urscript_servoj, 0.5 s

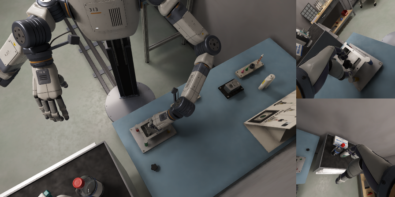R joints 85 32 -45 107 60 -115 53, 544 -154 551, 0 0 -100, 100 0 0, 96, tips 15 -12 123, 21 106 124, 4 106 125, -13 107 122, -28 104 102. L joints 41 42 -57 87 88 -65 -62, 504 166 108, 0 1 -100, -2 100 1, 50, tips 15 -14 125, 24 -79 125, 6 -79 126, -10 -40 66, -21 -39 59. Torso joints 859. Base. Camera 907 81 1156, -47 4 -88, 15 99 -4
servoj([1.4917, 0.5655, -0.7874, 1.8610, 1.0417, -2.0094, 0.9326]) # right
rq_move(0) # right
set_thumb([0.015, -0.012, 0.123]) # right
set_index([0.021, 0.106, 0.124]) # right
set_middle([0.004, 0.106, 0.125]) # right
set_ring([-0.013, 0.107, 0.122]) # right
set_little([-0.028, 0.104, 0.102]) # right
servoj([0.7115, 0.7341, -0.9896, 1.5110, 1.5355, -1.1267, -1.0863]) # left
rq_move(123) # left
set_thumb([0.015, -0.014, 0.125]) # left
set_index([0.024, -0.079, 0.125]) # left
set_middle([0.006, -0.079, 0.126]) # left
set_ring([-0.010, -0.040, 0.066]) # left
set_little([-0.021, -0.039, 0.059]) # left
set_torso([0.859])
set_base([0.000, 0.000, 0.0000])

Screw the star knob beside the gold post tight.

servoj([0.4389, 0.7754, -0.8360, 1.8510, 0.7303, -0.9373, 0.1659]) # left
set_thumb([0.015, -0.015, 0.125]) # left
set_middle([0.006, -0.079, 0.125]) # left
set_base([0.000, 0.000, 0.0005])
